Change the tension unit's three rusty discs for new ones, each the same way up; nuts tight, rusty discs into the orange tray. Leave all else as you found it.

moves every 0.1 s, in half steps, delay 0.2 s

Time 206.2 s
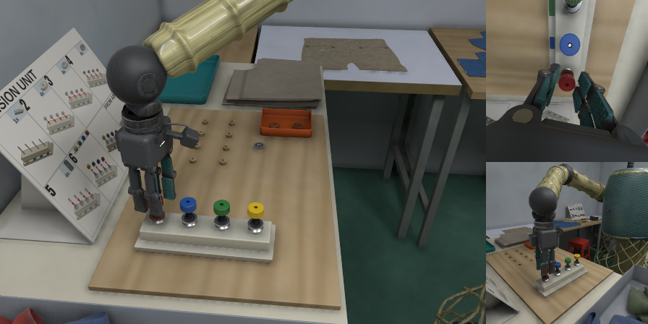C536 R460630406500600500457500410035e558537467

R502500499500610500500
R501500502500610500500
R500498500500610500500e504480480
R501498497500596500482
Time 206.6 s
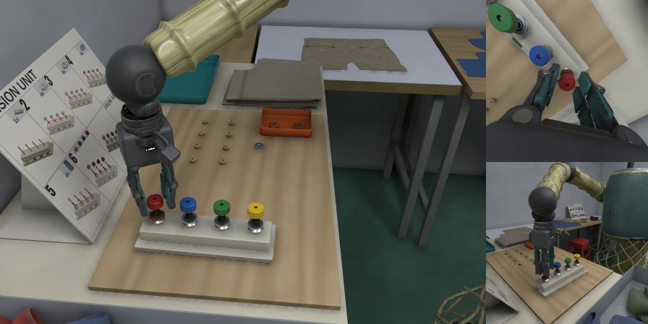C536 R460630406500600500405500469035e558533463

R502500499500542500500
R500500500500484500500
R500500500500436500500e500514519
R500500500500408500500
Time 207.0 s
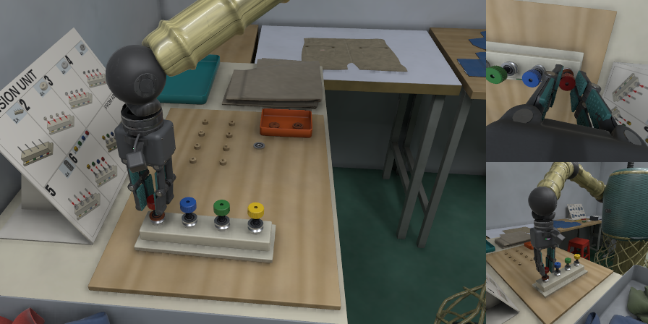C536 R460630406500600500404500529024e559530459

R500500500500394500500e497522524
R502500499500394500500
R502500499500394500500e497522522
R502500499500394500500
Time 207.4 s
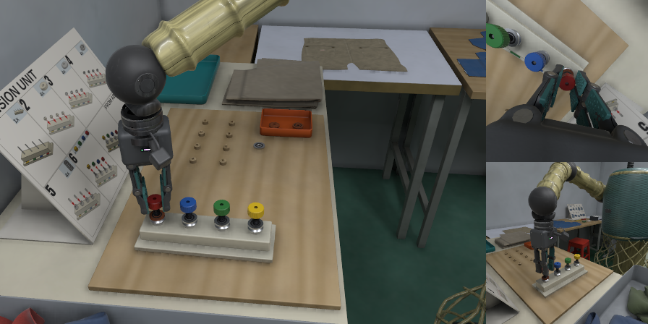C536 R460630406500600500405500470024e558533463

R502500499500394500500
R502500499500394500500e498522520
R502500499499394498500
R503500501499394498500
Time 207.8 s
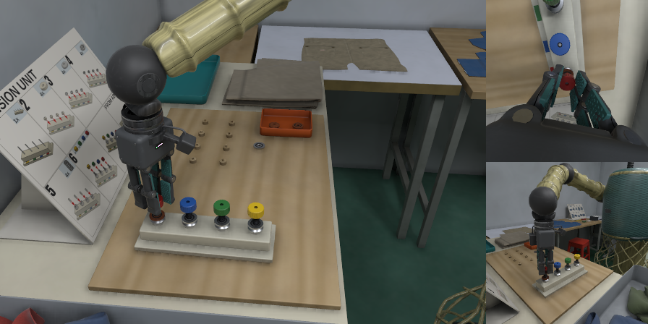C536 R460630406500600500454500411024e558537466

R502500499500394500500e498518513
R502500499500394500500
R502500499500394500500e497520511
R502500499500396500500
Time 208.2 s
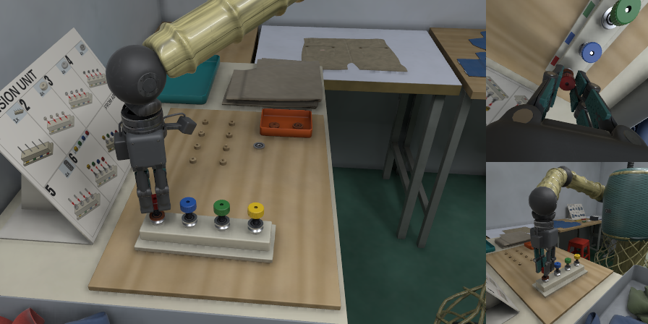C536 R460630406500600500531500405024e557541470

R502500499500394500500e500518513
R502500499500394500500
R502500499500396500500e499518511
R502500499500396500500
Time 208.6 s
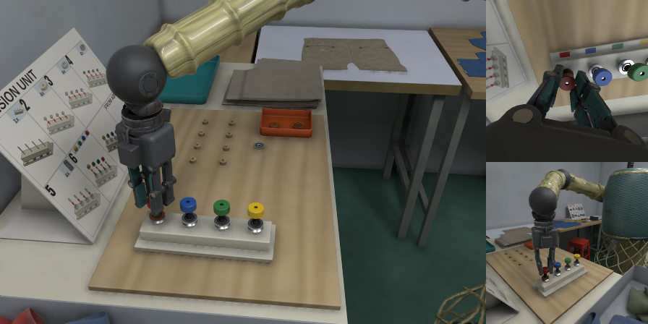C536 R460630406500600500590500456024e557545472

R500500500500394500500e498520507
R500500500500394500500
R500500500500394500500
R501500502500394500500e497514505
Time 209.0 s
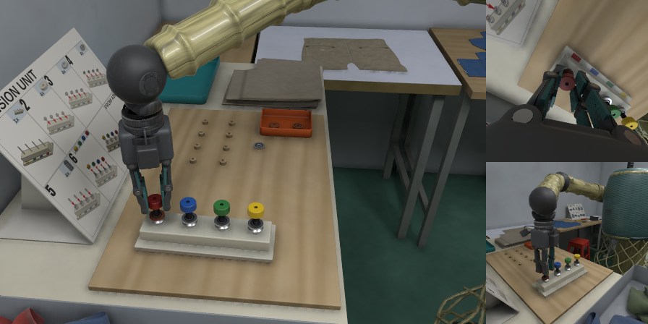C536 R460630406500600500595500532024e557548474

R501500502500394500500
R501502502500404500500e500514506
R503502501502444499500
R503502501500482500500
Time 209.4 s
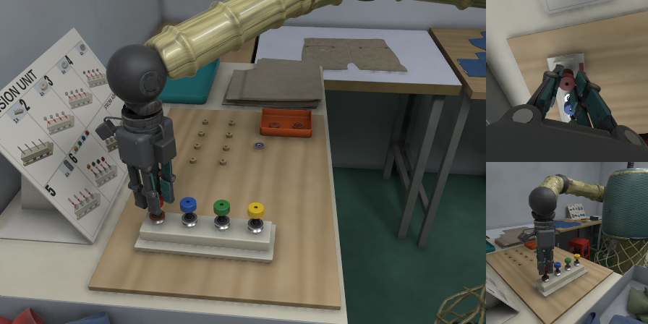C536 R460630406500600500543500590024e557551475

hold
hold
R500500500500500500500
hold
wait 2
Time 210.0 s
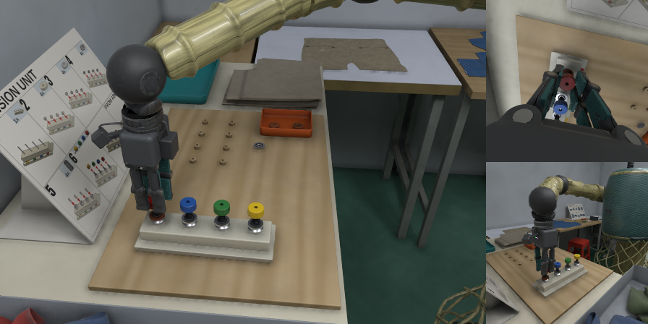C536 R460630406500600500519500598024e557552475

R500500500500516500515
R500500500500534500512
R500500500500564500500e499494496
R500498500500590500500
R500498500500602500500e500488494
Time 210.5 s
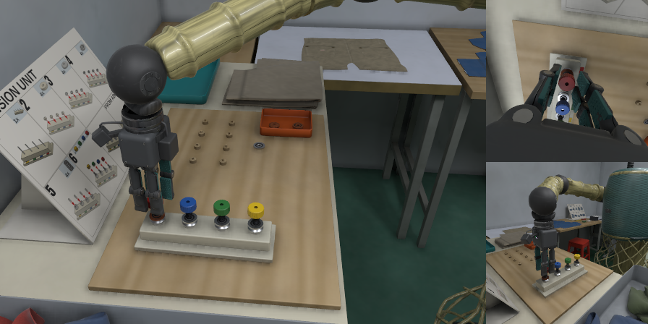C536 R460630406500600500531500595038e557551475

R500498500500606500500
R501500497500606500500e500490494
R500498500500606500500
R500500500500606500500e499488490
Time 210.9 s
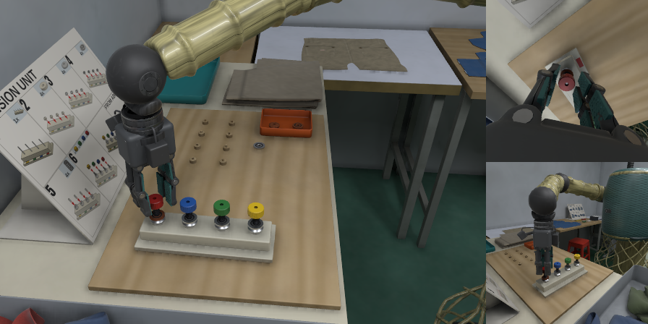C536 R460630406500600500586500551036e557549473

R500500500500606500500
R502502499500604500500e499488492
R500498500500604500500
R500500500500606500500e501486491
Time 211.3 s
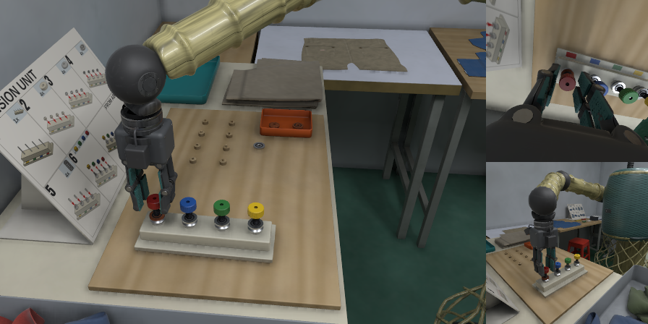C536 R460630406500600500597500474036e557546472

R500498500500604500500
R500500500500606500500e501486489
R500498500500606500500
R502500499500606500500e503482491
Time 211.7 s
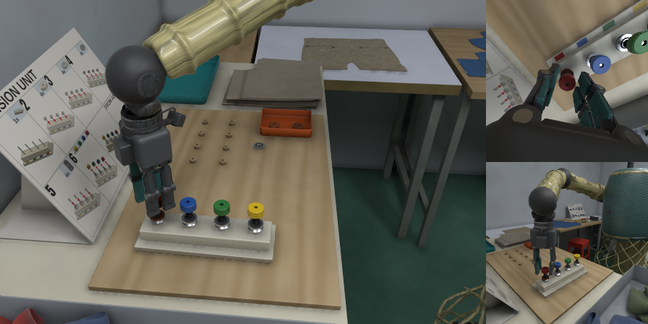C536 R460630406500600500550500414036e557542470

R500498500500604500500
R500500500500604500500e504482488
R501498502500606500500
R500498500500606500500e504482486
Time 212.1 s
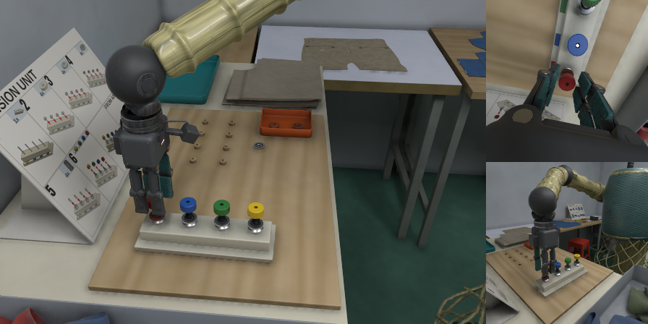C536 R460630406500600500474500403036e557539467

R500498500500606500500
R502500499500604500500
R501498497500606500500e503482484
R502500499500606500500
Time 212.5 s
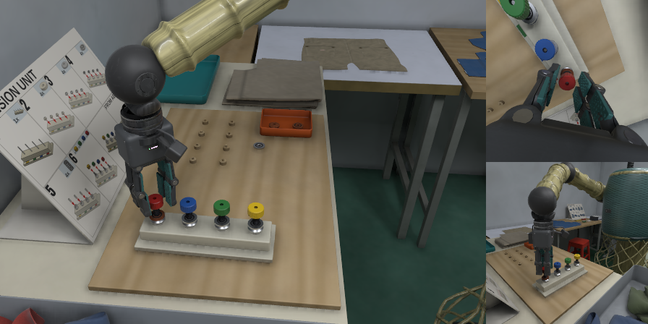C536 R460630406500600500413500451036e558534464

R500500500500596500482
R500500500500546500500
R500498500500490500500
R500498500500440500500e497514518
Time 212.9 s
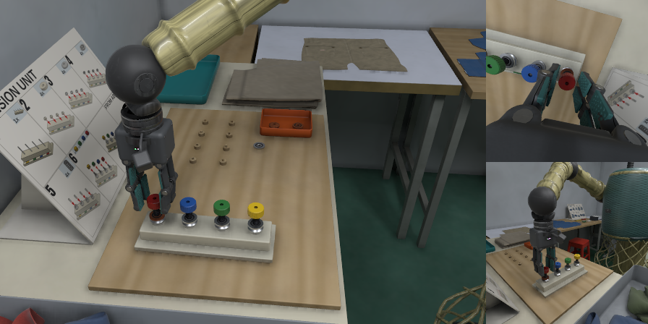C536 R460630406500600500403500525035e559530459

R500498500500408500500
R500498500500394500500
R500498500500392500500e497522524
R500498500500394500500
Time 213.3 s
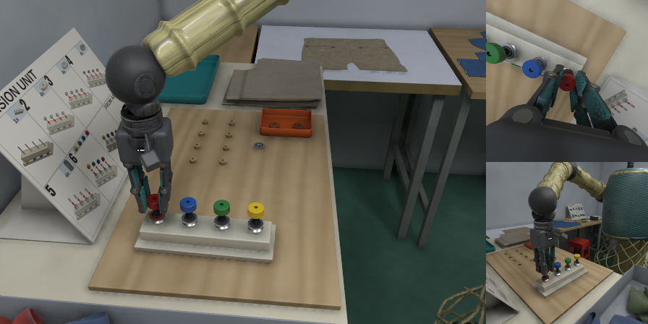C536 R460630406500600500400500491023e559532461

R500498500498394501500
R500498500500394500500e496526520
R500498500500394500500
R501498502499394498500
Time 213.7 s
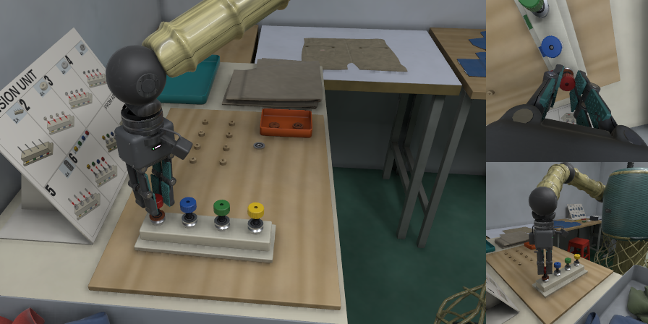C536 R460630406500600500438500422023e558536465

R501498502499392498500e498520513
R500498500500394500500
R500498500500394500500e500518513
R500500500500394500500
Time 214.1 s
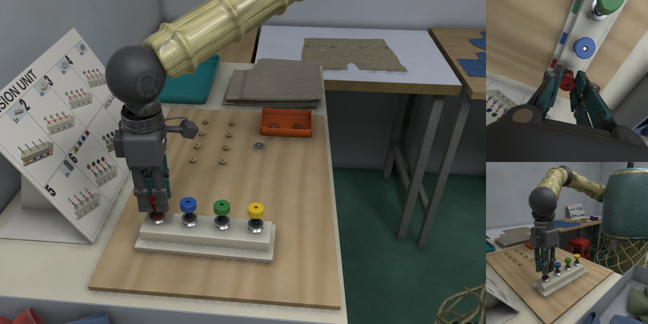C536 R460630406500600500512500401023e557540469

R500500500500394500500e498522513
R500500500500392500500
R501500502499392498500
R500500500499394498500e500516506
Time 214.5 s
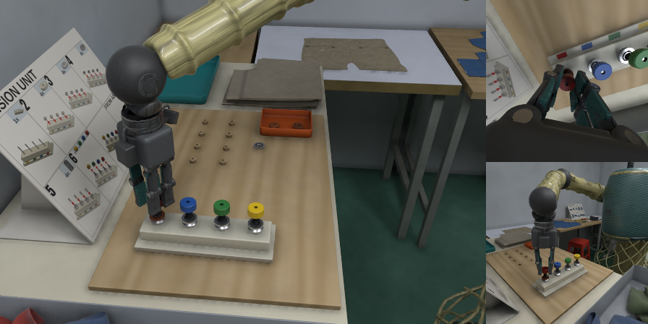C536 R460630406500600501579500439023e557544471

R500500500500394500500
R500500500500394500500e498518507
R500500500500396500500
R500500500500398500500e497516505
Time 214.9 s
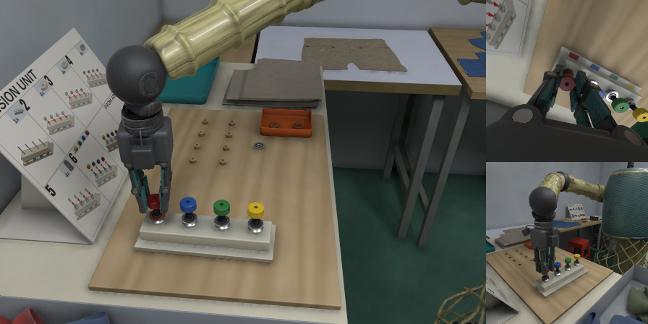C536 R460630406500600500599500515023e557547473

R500500500500398500500
R500500500500398500500e499512504
R501500502500400500500
R501500502500428500500e497512503
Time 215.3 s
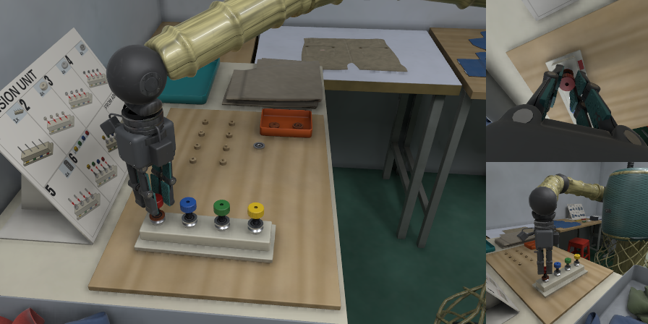C536 R460630406499600500561500579023e557550474

hold
R501500502500494500500
hold
R500500500500500500514
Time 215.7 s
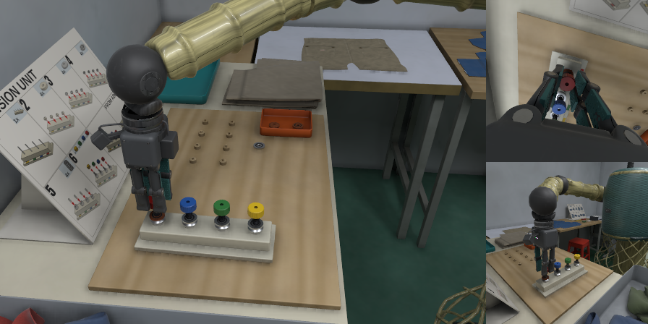C536 R460630406499600500514500599023e557552475

R500500500500512500513
R500500500500526500500
R499500498500552500500
R500498500500582500500e498494494
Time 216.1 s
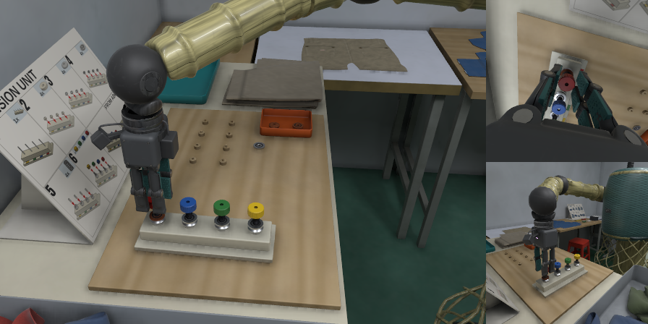C536 R460630406499600500517500599037e557552475

R502498499500598500500
R502498499500600500500e498492494
R499498498500600500500
R499502498500602500500
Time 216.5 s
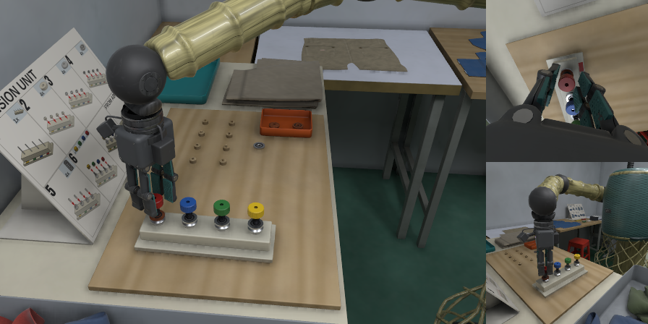C536 R460630406500600500565500576036e557550474

R500500500500602500500e500488494
R502498499500604500500
R502498499500606500500e499488492
R502498499500606500500
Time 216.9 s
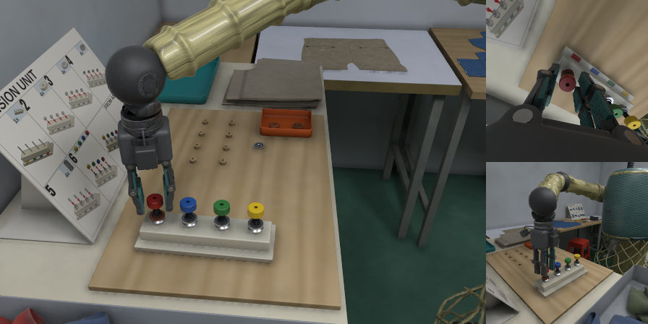C536 R460630406500600500600500510036e557548473

R500500500500606500500e502486493
R498498501500606500500
R500500500500606500500e501486491
R500500500500606500500
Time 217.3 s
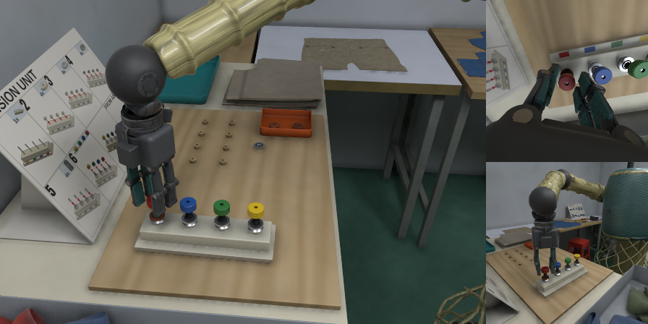C536 R460630406500600500577500436036e557544471

R502500499500606500500
R500498500500606500500e503484491
R500498500500606500500
R501502502500608500500
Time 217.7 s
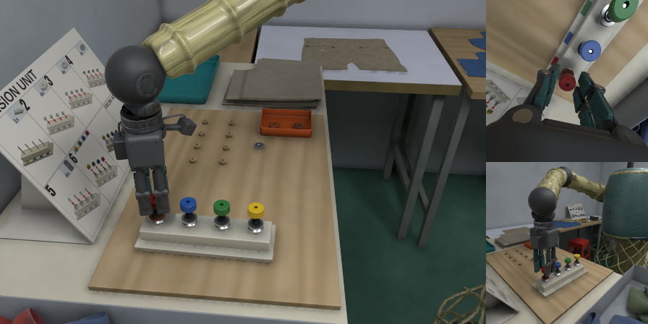C536 R460630406500600500507500400036e557540468

R500498500500608500500e505480490
R501498497500606500500
R502500499500606500500
R500500500500606500500e503482484
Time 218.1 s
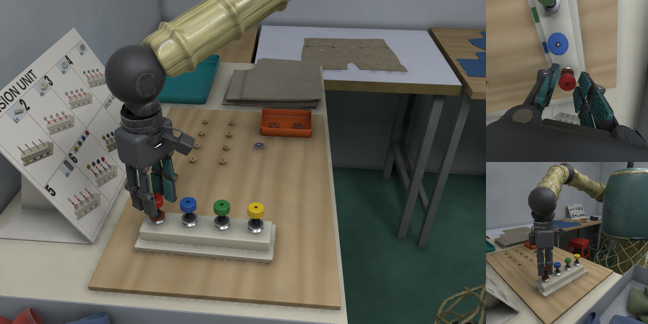C536 R460630406500600500434500425036e558536466

R500498500500606500500
R500500500500606500500
R500498500500580500482e503484484
R502498499500526500500
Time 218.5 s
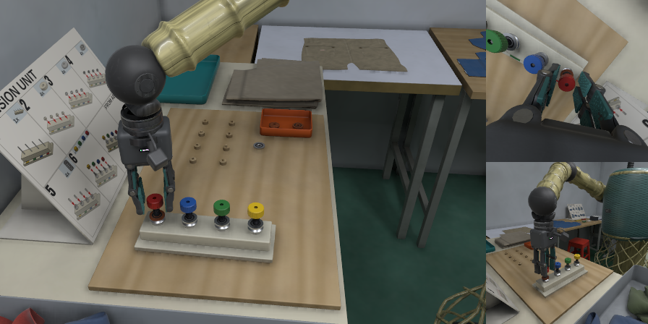C536 R460630406500600500400500496036e558532462

R501498502500468500500
R500500500500422500500e497516518
R500500500500398500500
R500498500500392500500e497522522
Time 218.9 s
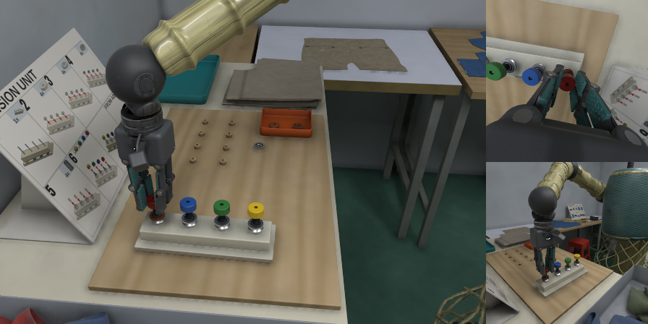C536 R460630406500600500402500519023e559531460

R500498500500390500500
R500500500500390500500e496524520
R500500500500392500500
R500500500500396500500
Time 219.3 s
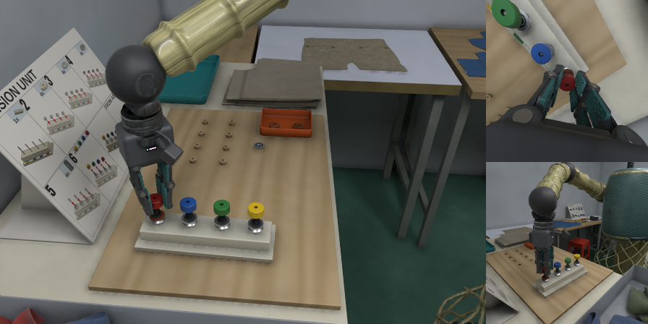C536 R460630406500600500417500444023e558535464

R500500500500396500500e497522516
R500500500500396500500
R500500500499396498500
R500500500500396500500e497520511
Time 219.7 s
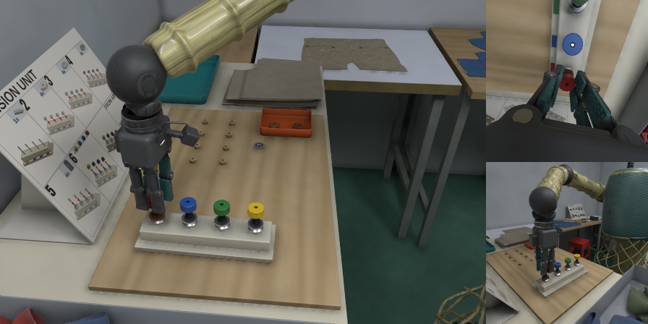C536 R460630406500600500482500402023e557539468

R500500500500396500500
R500500500500396500500e497520509
R500500500500396500500
R500500500500396500500e500518513
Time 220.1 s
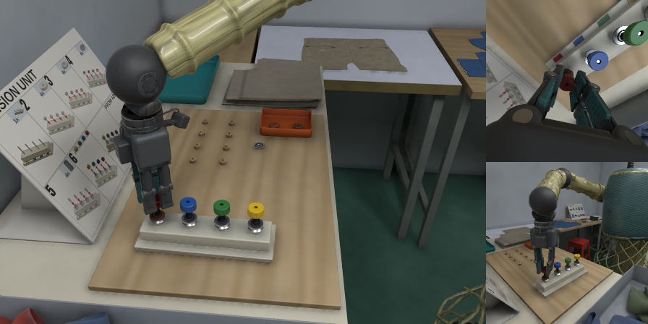C536 R460630406500600500556500417023e557543470

R500500500500398500500
R500500500499398498500
R500500500500396500500e498518507
R500500500500396500500
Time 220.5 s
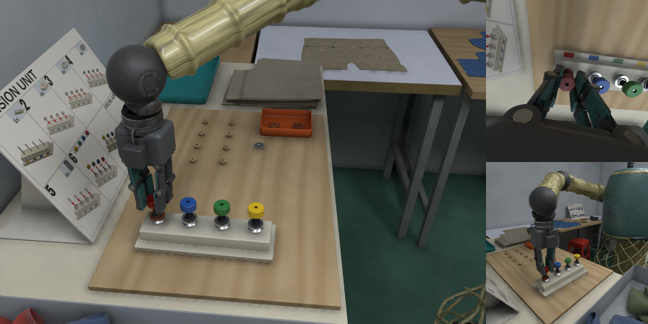C536 R460630406500600500598500481023e557546472

R502500499499396498500e500516506
R502500499500396500500
R502500499500396500500e497516505
R502500499500396500500
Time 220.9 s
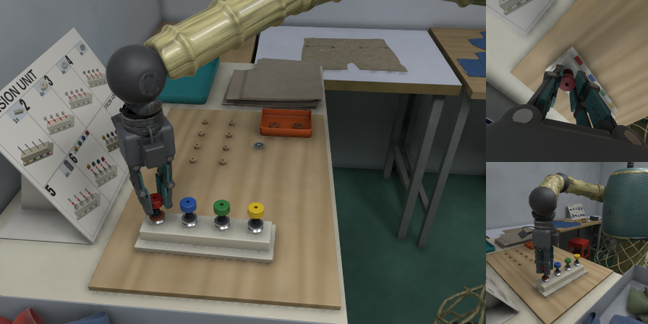C536 R460630406500600500584500555023e557549474

R500500500500396500500e499514504
R500500500500420500500
R500500500500462500500
hold
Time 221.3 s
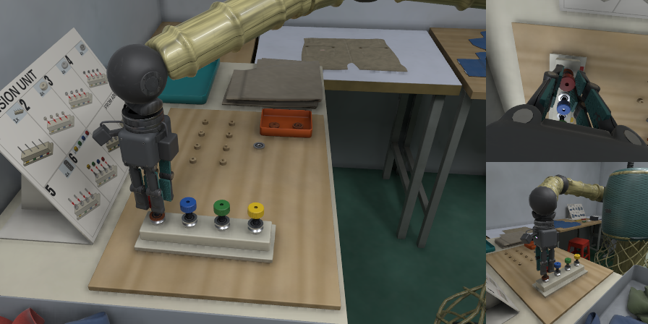C536 R460630406499600500521500598023e557552475

R502500499
hold
hold
R500496500
R500492500
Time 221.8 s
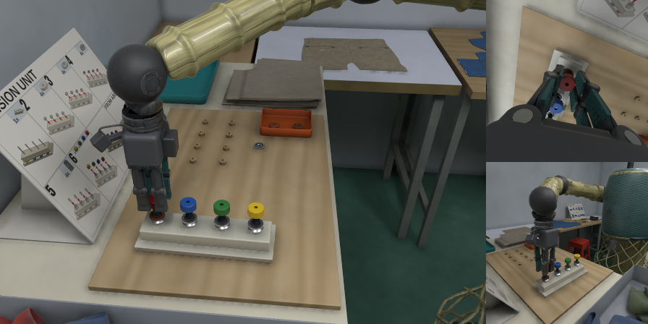C536 R460630406499600500504500600023e557552475

R500490500
hold
hold
hold
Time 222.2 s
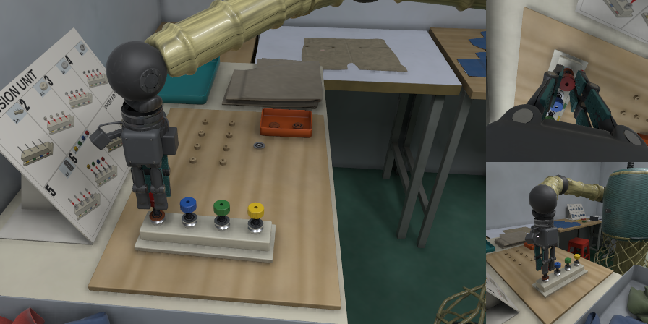C536 R460629406499600500504500600023e557552475

R500488500
R503478501
R508468512
R519468527501500497500e510478537
R538484551e517484570
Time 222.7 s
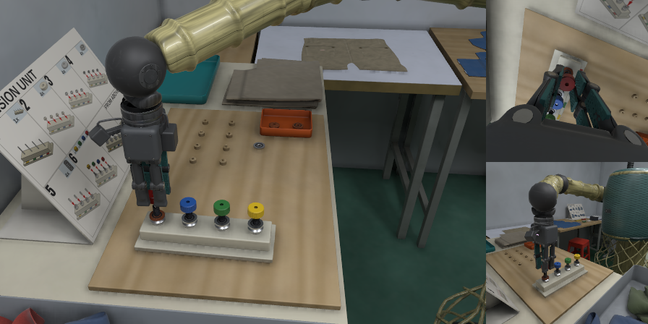C536 R460626406499600500504500600023e557550476

R552512569e525488595
R552548569e523508589
R544574557e519528572
R533586542e514536550
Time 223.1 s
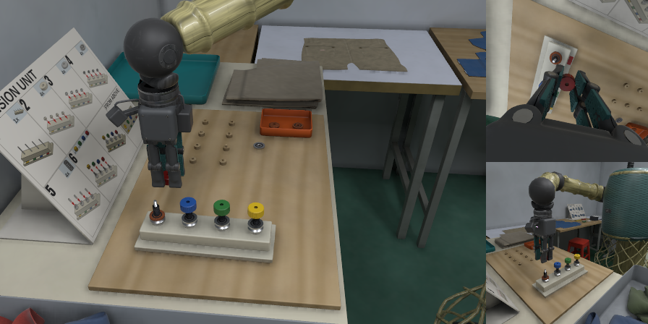C536 R467624416500600501504499600023e560546489

R523580532e509536533
R515564520e504532518
R507550508
R502538499
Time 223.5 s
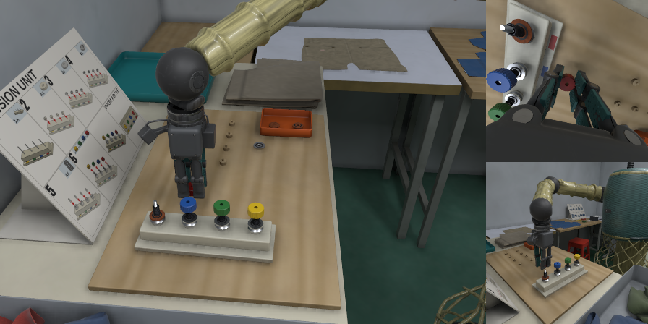C536 R475640426500600500504500600023e563553501

R499524498
hold
R502504499501500502514
hold
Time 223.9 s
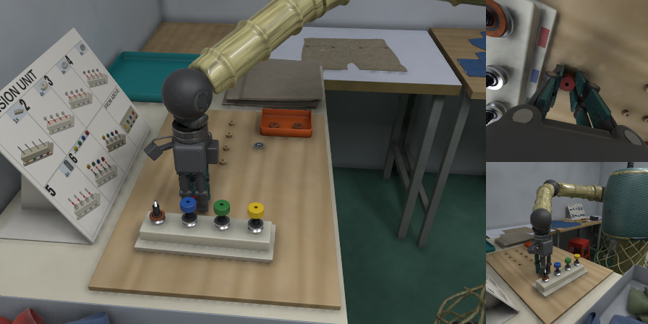C536 R475649427501600500504500600023e563557501

R500500500
hold
hold
hold
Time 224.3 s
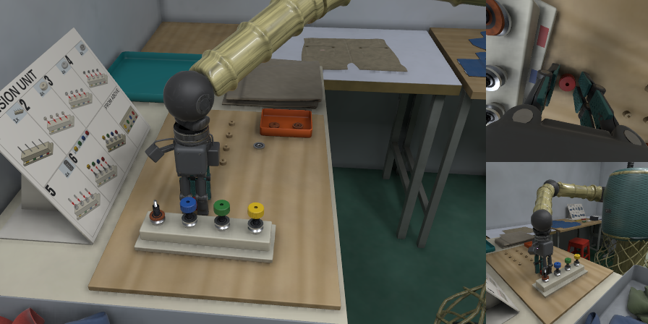C536 R476649427500600501504499600037e563557501

R502492499
R502482499
R503472501
R502466499499500498493e504488507
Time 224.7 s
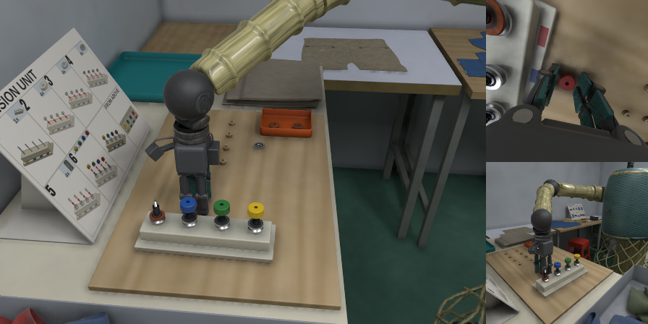C536 R476648427500600501504499600037e563556502

R498454494e503484501
R491442486e499476490
R481426468e495464472
R471416451500498500500e489466453
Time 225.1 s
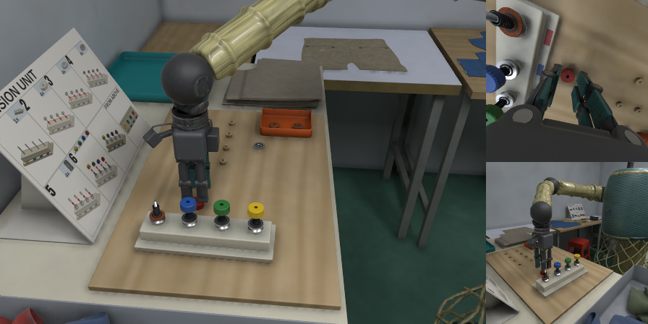C536 R475640426500600500504500600030e564553502

R462426435e481476430
R457450428500500500500e479490418
R461482433e480504420
R470508447e485516435
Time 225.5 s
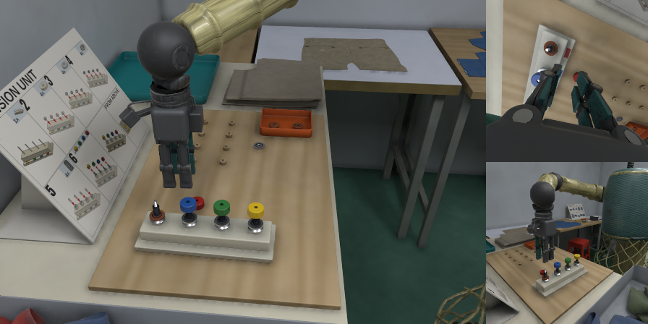C536 R469624415501600500503500600030e561546492

R482522470
R492522488
R497514499
hold
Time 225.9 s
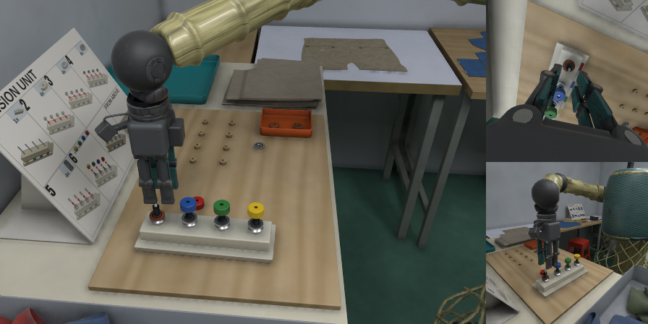C536 R463625406501600500504500600030e557549478

hold
hold
R501510502
R503522503
R503532501
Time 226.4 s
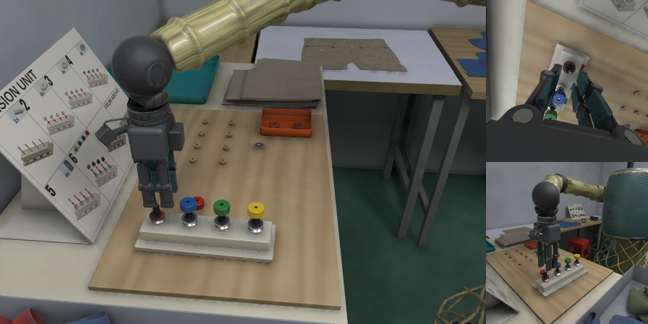C536 R463627405500600500504500600030e557550478

R500532500
R500524500
R501516502
hold
